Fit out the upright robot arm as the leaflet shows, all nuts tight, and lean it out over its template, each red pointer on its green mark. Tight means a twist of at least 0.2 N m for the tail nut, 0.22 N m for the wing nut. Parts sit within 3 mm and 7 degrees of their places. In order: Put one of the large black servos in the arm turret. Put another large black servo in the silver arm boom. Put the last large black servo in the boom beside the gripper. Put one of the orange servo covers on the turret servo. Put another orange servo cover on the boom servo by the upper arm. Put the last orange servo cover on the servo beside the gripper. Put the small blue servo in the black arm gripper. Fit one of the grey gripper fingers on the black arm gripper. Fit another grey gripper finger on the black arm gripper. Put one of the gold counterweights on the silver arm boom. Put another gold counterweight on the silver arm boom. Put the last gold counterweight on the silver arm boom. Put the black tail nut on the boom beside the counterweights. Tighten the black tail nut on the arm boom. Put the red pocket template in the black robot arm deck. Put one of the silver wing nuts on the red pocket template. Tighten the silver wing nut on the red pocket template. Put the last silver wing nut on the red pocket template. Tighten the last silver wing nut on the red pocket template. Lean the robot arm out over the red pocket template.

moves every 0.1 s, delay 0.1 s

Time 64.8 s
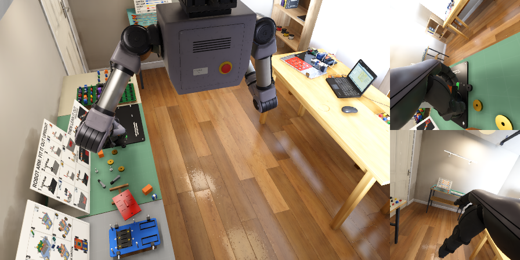C544 R541680598462586534496462592096t515488623i526605624m505606625r484606622l460602603e580691492 L395760494472593524436501423050t515486624i523421625m505421625r489460566l473462559e415664405

L456512498502519501500
L453507503502517502500
L457504504502514502500
L467503503501510501500
L479503500500506501500
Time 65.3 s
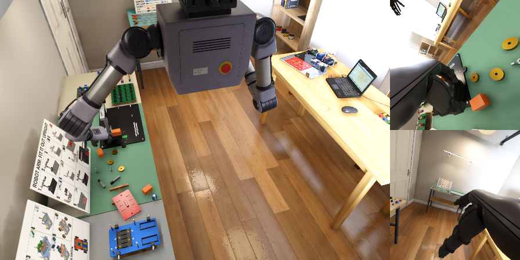C544 R541680598462586534496462592096t515488623i526605624m505606625r484606622l460602603e580691492 L374765494478591536416501446050t515486624i523421625m505421625r489460566l473462559e397662420

L487502499500503501500
L494502498
L496502499
L498501499
L499500499500501500500
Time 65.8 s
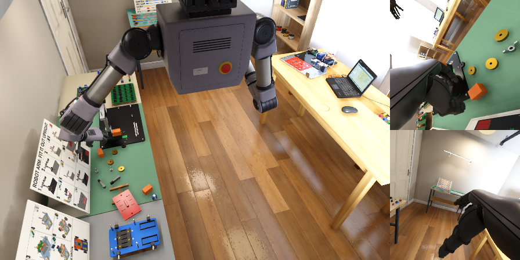C544 R541680598462586534496462592096t515488623i526605624m505606625r484606622l460602603e580691492 L369766494479590537413500450050t515486624i523421625m505421625r489460566l473462559e395663425

hold
hold
hold
L501508497499501500500
L502517494499502500500
L503523493500503500500
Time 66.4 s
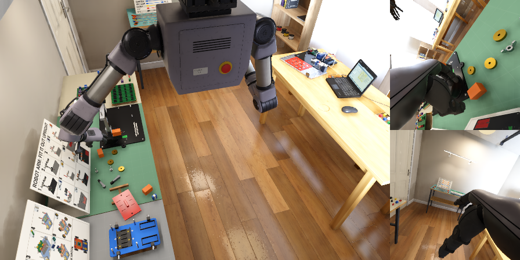C544 R541680598462586534496462592096t515488623i526605624m505606625r484606622l460602603e580691492 L369767493479591537413500451050t515486624i523421625m505421625r489460566l473462559e395664426

L501524493500503500500
L500523497
L499519501t500498500i500502500m500501500
L499514502t500495500i500505500m500505500
L499509502
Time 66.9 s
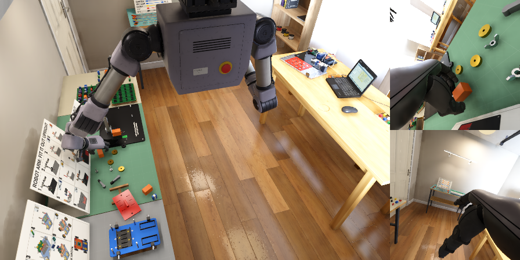C544 R541680598462586534496462592096t515488623i526605624m505606625r484606622l460602603e580691492 L369779491481591538411500454049t515485624i523421625m505421625r489460566l473462559e400673437

L500505501t500496500i500504500m500504500
Lt501498500m500501500
Lt501490499i500506499m500504499r500500499l500500499
Lt500499500i500502500m500502500r500500501l500500501
Lt500497500i500505500m500505500
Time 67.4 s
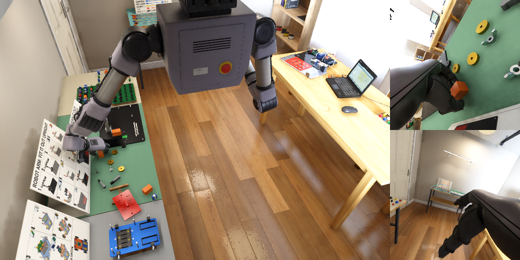C544 R541680598462586534496462592096t515488623i526605624m505606625r484606622l460602603e580691492 L369781491481591538411500454037t515479624i523428625m505427625r489460566l473462559e401675440

Lt500497501m500507501r500500501l500500501
Lt500492500i500505500m500504500
Lt500497500i500505500m500504500
Lt500496500i500505500m500504500
Lt500494499i500503499m500504499r500500499l500500499
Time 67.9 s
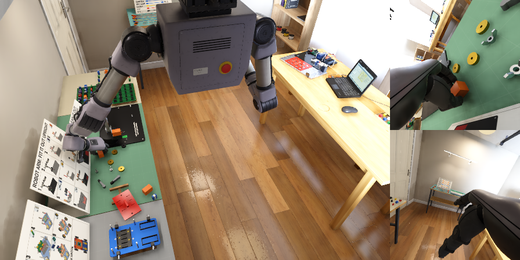C544 R541680598462586534496462592096t515488623i526605624m505606625r484606622l460602603e580691492 L369781491481591537411500454024t515472624i522433625m505433625r489460566l473462560e401675440

Lt502483495i500506498m500507497r500500497l500500497
Lt503474491i499510496m500510495
Li499511496r500500497l500500497
Li499513496m500512495r500500497l500500498
Lr500500497l500500498
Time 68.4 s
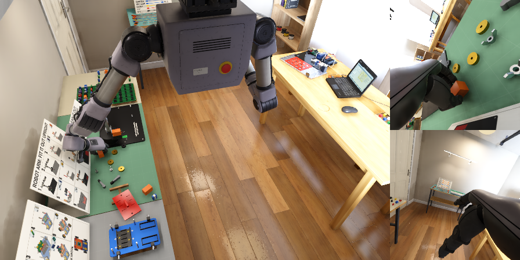C544 R541680598462586534496462592096t515488623i526605624m505606625r484606622l460602603e580691492 L369781491481591537411500454020t515470624i522435625m505435625r489460563l473462557e401675440

Lr500500497l500500498
hold
Lr500499497l500499498
L500499500
L499491500
L501482500499499500500r500499498l500499498
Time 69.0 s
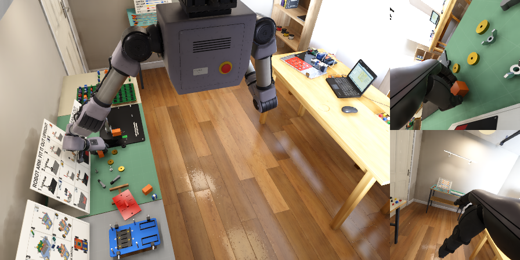C544 R541680598462586534496462592096t515488623i526605624m505606625r484606622l460602603e580691492 L369781491481591537411500454020t515470624i522435625m505435625r488459558l473462553e401675440

L513477499498495500500
L528476499497490500500
L538474499496486500500
L543471500497483500500
L544469502498482500500
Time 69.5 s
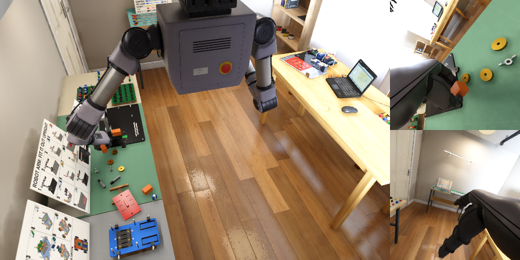C544 R541680598462586534496462592096t515488623i526605624m505606625r484606622l460602603e580691492 L378770491476592529418497443020t515470624i522435625m505435625r488458556l472461551e401665419

L540468503499482500500
L536467505499482501500
L533465506499481502500
L528461509500479503500
L523456512501477504500
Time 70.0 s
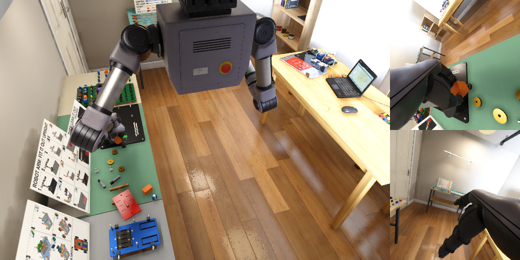C544 R541680598462586534496462592096t515488623i526605624m505606625r484606622l460602603e580691492 L399752492467593516441493420020t515470624i522435625m505435625r488458556l472461551e416660401

L514449519503475504500
L503445527504473505500
L489448532505475505500
L479454536507477505500
L468459539507479505500
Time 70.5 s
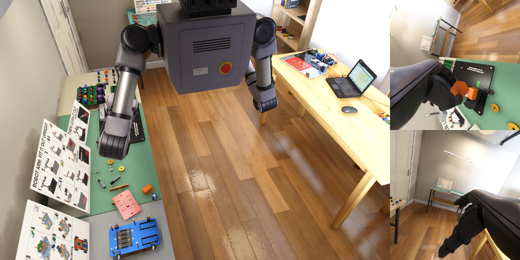C544 R542680598462586534496462592096t515488623i526605624m505606625r484606622l460602603e580691492 L403725503457590505481496402020t515471624i522435625m505435625r488458556l472461551e435668400

L464465540507481504500
L463471539507484504500
L464479536506486503500
L468488529505488502500
L472493523505489503500
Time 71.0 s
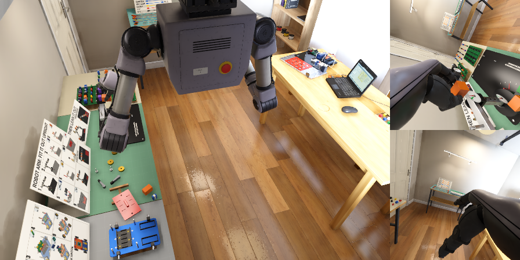C544 R541680598462586534496462592096t515488623i526605624m505606625r484606622l460602603e580691492 L385708523451587502513510401020t515471624i522435625m505435625r488458556l472461551e426680420

L479500516504491503500
L488505510503494502500
L494505505501496501500
L497502502
hold
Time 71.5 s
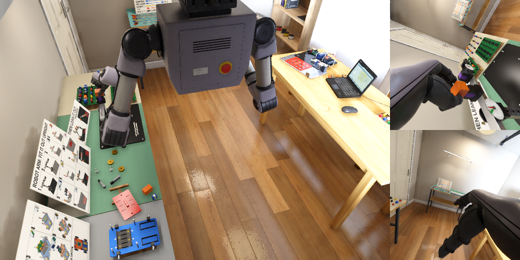C544 R541680598462586534496462592096t515488623i526605624m505606625r484606622l460602603e580691492 L376707530448585500527517405020t515471624i522435625m505435625r488458556l472461551e425684430

L499500500501500500500
hold
hold
hold
L500502501500501502500
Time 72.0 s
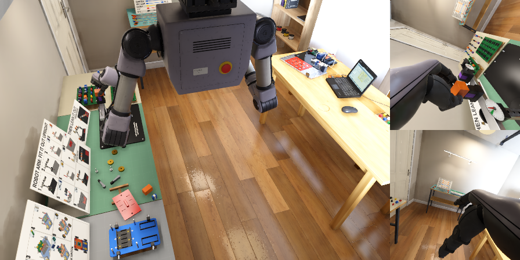C544 R541680598462586534496462592096t515488623i526605624m505606625r484606622l460602603e580691492 L376707530448585501527517405020t515471624i522435625m505435625r488458556l472461551e425684430

L501504501500502503500
L501506500500502502500
L500507500
L498505501
L497502502
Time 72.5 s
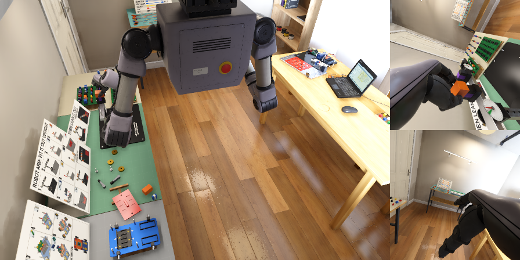C544 R541680598462586534496462592096t515488623i526605624m505606625r484606622l460602603e580691492 L376709531446584502524518405020t515471624i522435625m505435625r488458556l472461551e427685429

L495500502498500498500
L496500503494501495500
L496500504491501492500
L497501504490501491500
L498502503492500493500
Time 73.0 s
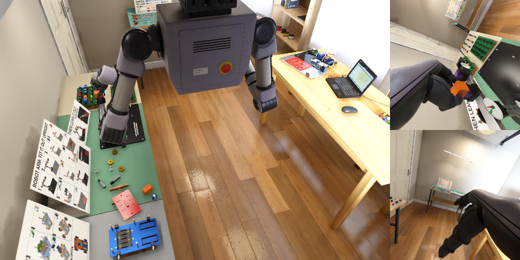C544 R541680598462586534496462592096t515488623i526605624m505606625r484606622l460602603e580691492 L374710532453588494524507403020t515471624i522435625m505436625r488458556l472461551e422684433

L500503501
L500505500499500499500
L500506500
L500506500
L501506500
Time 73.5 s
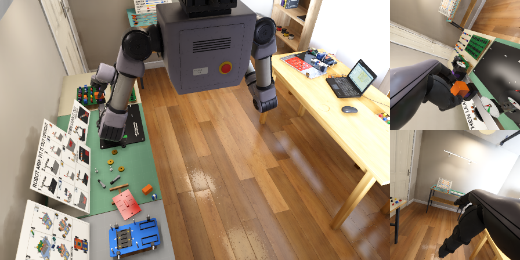C544 R541680598462586534496462592096t515488623i526605624m505606625r484606622l460602603e580691492 L374713532457590490525501403020t515471624i522435625m505436625r488458556l472461551e419684437

L501506500
L501505500
L500505500
L500506500
L501504500
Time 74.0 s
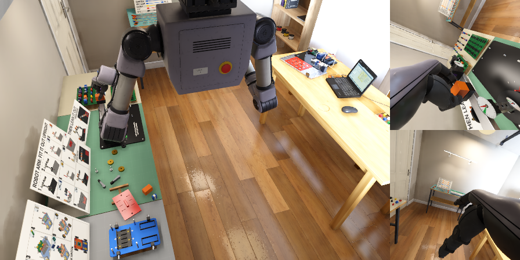C544 R541680598462586534496462592096t515488623i526605624m505606625r484606622l460602603e580691492 L374716532457590490525501403020t515471624i522435625m505436625r488458556l472461551e421685437

L501502499
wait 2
Lt501485496i499507498m500507498r500499500l500499500
Lt500497500i500501500m500501500r500499500l500499500
Lt500501500i500499500m500499500r500501500l500501500
Lr500501500l500501500
Lt500500499i500499500
L500501500t500501500i500499500m500499500
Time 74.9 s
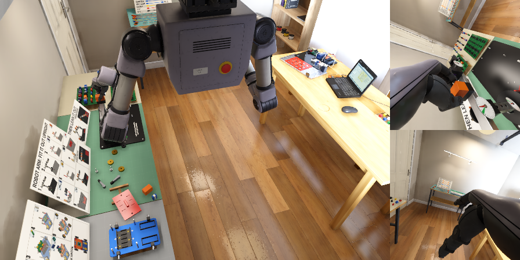C544 R541680598462586534496462592096t515488623i526605624m505606625r484606622l460602603e580691492 L374716532457590490525501403024t514473624i522433625m505434625r488458556l473461551e422685437

Lt501504500i500496500m500496500
Lt501509500i501492500m500491500r500501504l500501503
Lm500493500r500501505l500501505
Lt500504500i500497500m500496500r500501508
Ll500500505
Lr500500504
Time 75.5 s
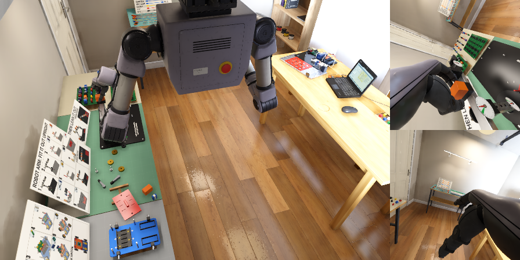C544 R541680598462586534496462592096t515488623i526605624m505606625r484606622l460602603e580691492 L374716532457590490525501403040t515481624i523425625m505426625r489460561l473462556e422685437

L501497500r500500502
L502489500
L507481497498504499500r500500501
L516476491494514496500t500495500i500502500m500502500
L526480481490525494500t500499500i500501500m500501500
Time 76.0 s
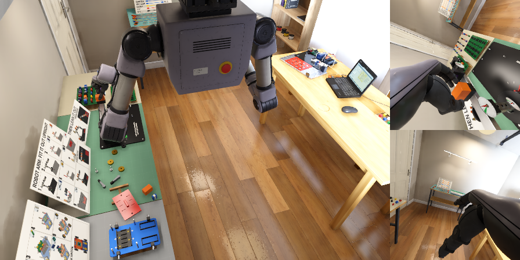C544 R541680598462586534496462592096t515488623i526605624m505606625r484606622l460602603e580691492 L376712531457590490522500403040t515481624i523426625m505426625r489460566l473462559e420684436

L536496470488533492500t500497500i500501500m500502500
L542513462487537491500t500501500
L541525458488537491500
L538531455488537490500
L533533454489536490500
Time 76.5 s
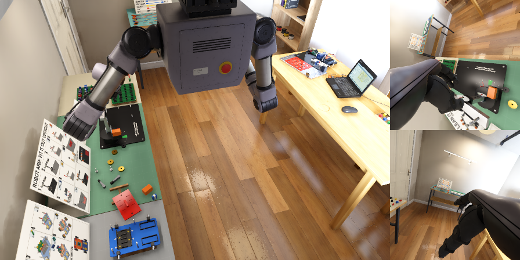C544 R541680598462586534496462592096t515488623i526605624m505606625r484606622l460602603e580691492 L394712516463593494465480408036t515478624i523427625m505428625r489460566l473462559e398661417

L529534455490535491500
L526537453491535492500
L525538453492534491500
L522537452492533492500
L523536451493533492500
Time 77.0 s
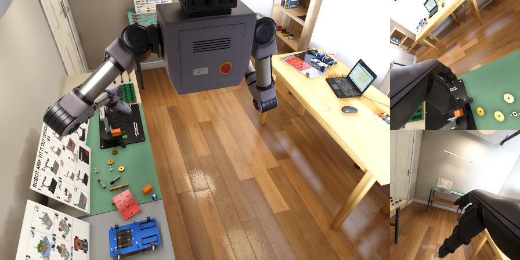C544 R541680598462586534496462592096t515488623i526605624m505606625r484606622l460602603e580691492 L410731492474597498415476453036t515479624i523427625m505428625r489460566l473462559e395649409

L525534450494532492500
L526531449494532493500
L527529449495531493500
L529527449496529493500
L529526448496528494500
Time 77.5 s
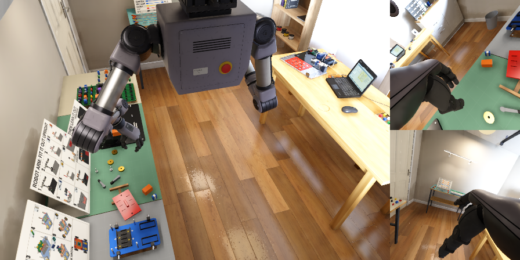C544 R541680598462586534496462592096t515488623i526605624m505606625r484606622l460602603e580691492 L424748466486599500402486511036t515479624i523427625m505428625r489460566l473462559e417661401

L529524451496527495500
L528523456497524495500
L526520462498521495500
L522518469499518496500
L518515478499514498500
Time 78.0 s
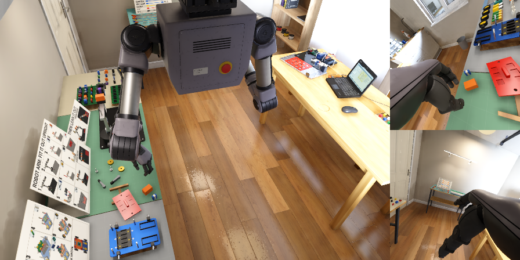C544 R541680598462586534496462592096t515488623i526605624m505606625r484606622l460602603e580691492 L439760442497600500416497554036t515479624i523427625m505428625r489460566l473462559e446668397

L512512486499510499500
L506508492499506499500
L502506496500503499500
L501504497500502500500
hold
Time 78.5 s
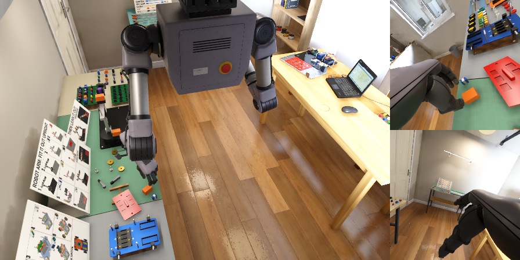C544 R541680598462586534496462592096t515488623i526605624m505606625r484606622l460602603e580691492 L444766435500600500426500567036t515479624i523427625m505428625r489460566l473462559e457669399

L501501500
hold
hold
hold
L498507497
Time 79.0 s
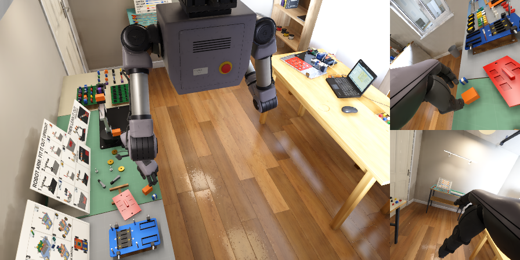C544 R541680598462586534496462592096t515488623i526605624m505606625r484606622l460602603e580691492 L445767435500600500427500568036t515479624i523427625m505428625r489460566l473462559e457669399

L495515495
L494520495500501500500
L495522495
L497522497
L498519498
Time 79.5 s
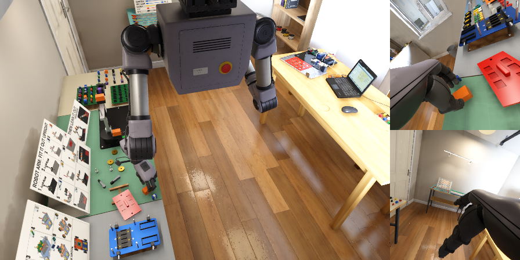C544 R541680598462586534496462592096t515488623i526605624m505606625r484606622l460602603e580691492 L442776432500600500427500569036t515479624i523427625m505428625r489460566l473462559e455672402

L500513500
L501508500
L501504500
hold
L500500500
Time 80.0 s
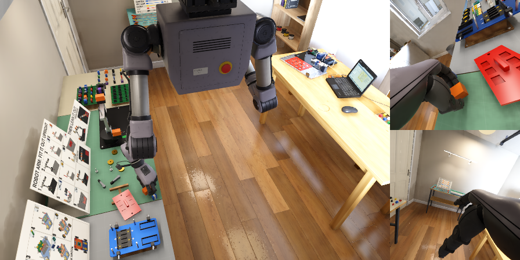C544 R541680598462586534496462592096t515488623i526605624m505606625r484606622l460602603e580691492 L442781432500600500427500569036t515479624i523427625m505428625r489460566l473462559e455675406

Lt500499500i500501500m500501500
Lt500495500i500505500m500505500
Lt500492500i499508500
Lt500496500i500505500m500505500
Lt500497500i500505500m500505500
Lt500501500i500501500m500505500
Lt501492498i500504499m500503499r500500499
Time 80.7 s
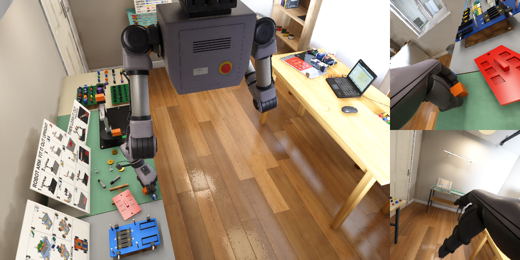C544 R541680598462586534496462592096t515488623i526605624m505606625r484606622l460602603e580691492 L442781432500600500427500569024t515474624i522434625m505434625r489460566l473462559e455675406

Lt502482495i499508498m500506497r500500497l500500498
Lt503474491i499512496m500509495
Lt502476492r500500497l500500498
Lt502476492i499514496m500511496r500500497l500500498
Ll500500498
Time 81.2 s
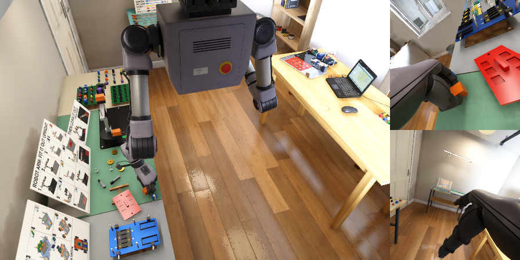C544 R541680598462586534496462592096t515488623i526605624m505606625r484606622l460602603e580691492 L442781432500600500427500569021t515471624i522435625m505435625r489460563l473462557e455675406

Li499513496r500500497l500500498
L500499500r500499497l500500498
L499492501
L498484503t503478493r500499497l500499498
L493479515499499500500
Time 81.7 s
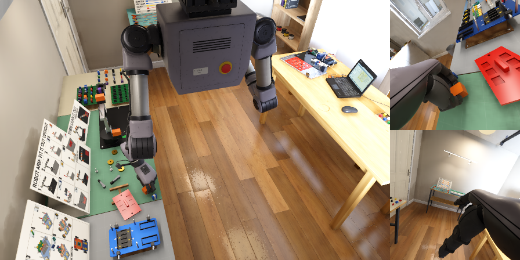C544 R541680598462586534496462592096t515488623i526605624m505606625r484606622l460602603e580691492 L442779433500600500427500569020t514471624i522435625m505435625r488459558l473462554e455675405

L487477529500496501500
L481474542500488505500i499512496m500510496r500499499l500499498
L480470548500481508500t503479493
L481468551501477509500i499511496m500509496
L483466550502475510500r500499500
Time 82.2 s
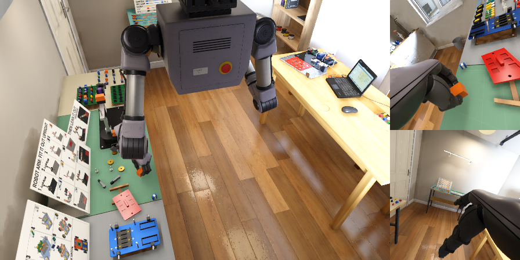C544 R541680598462586534496462592096t515488623i526605624m505606625r484606622l460602603e580691492 L434765451491600499415493553021t515471624i522436625m505435625r488458556l472460551e448675405

L483464549503473511500
L483465546504474510500t503477492i499512496m500510496
L482464546506473509500
L482464545507473509500t503476492i499513496
L482462545508473508500
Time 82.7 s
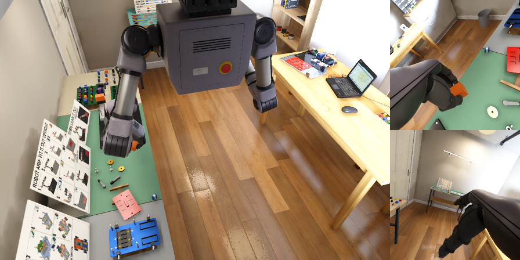C544 R541680598462586534496462592096t515488623i526605624m505606625r484606622l460602603e580691492 L424746476474596497404474506020t515471624i522436625m505436625r488457556l472460551e433674408

L482463546509473507500
L481463545510472506500
L481464545511472505500
L479464545513472504500
L477466545514471502500
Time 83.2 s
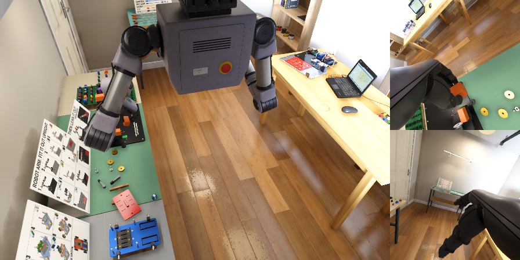C544 R541680598462586534496462592096t515488623i526605624m505606625r484606622l460602603e580691492 L413725500464593497418467454020t515471624i522435625m505436625r488457556l472460551e417672413

L474468545514471500500
L471471546514471498500
L467474546515470497500
L464477544515469495500
L460482542515469493500
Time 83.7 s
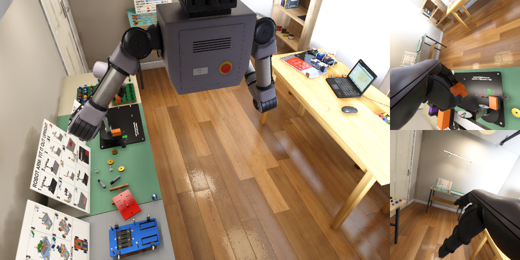C544 R541680598462586534496462592096t515488623i526605624m505606625r484606622l460602603e580691492 L398710525467595502455486412020t515471624i522435625m505436625r488457556l472460551e402668422

L457486540514469491500
L458492536513471491500
L462497531511474491500
L469503523509477491500
L474506517507480492500
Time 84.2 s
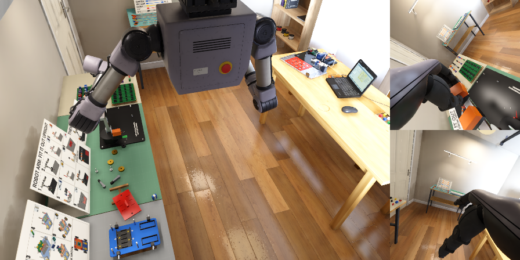C544 R541680598462586534496462592096t515488623i526605624m505606625r484606622l460602603e580691492 L377704544481598510506511401020t515471624i522435625m505436625r488457556l472460551e397670434

L483508509505486495500
L491508504503491497500
L496507501502494498500
L498504501
L499502500500499500500
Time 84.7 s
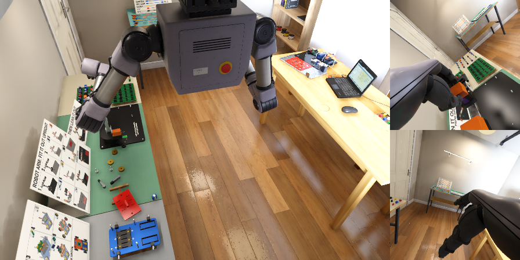C544 R541680598462586534496462592096t515488623i526605624m505606625r484606622l460602603e580691492 L371707548488598514527517405020t515471624i522436625m505436625r488457556l472460551e400674439

hold
L499501499500499500500
hold
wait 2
L501501500
L502503498502501501500
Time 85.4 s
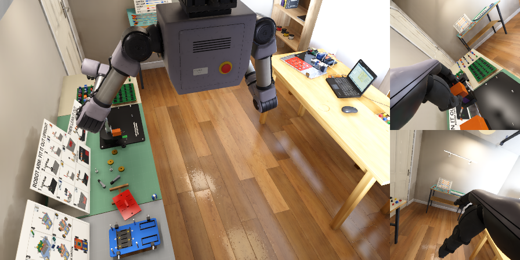C544 R541680598462586534496462592096t515488623i526605624m505606625r484606622l460602603e580691492 L371707548487598514528517405020t515471624i522436625m505436625r488457556l472460551e401674439

L502505498
L501506498
L499505500501500500500
L497503501
L496501502499500499500
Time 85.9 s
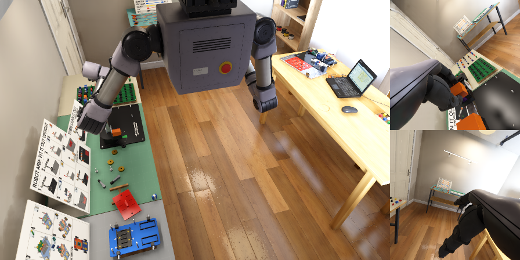C544 R541680598462586534496462592096t515488623i526605624m505606625r484606622l460602603e580691492 L371710547487598516527519406020t515471624i522436625m505436625r488457556l472460551e402675437

L496500504495500496500
L496501504492500493500
L496501504490500491500
L497502503491500492500
L499503502
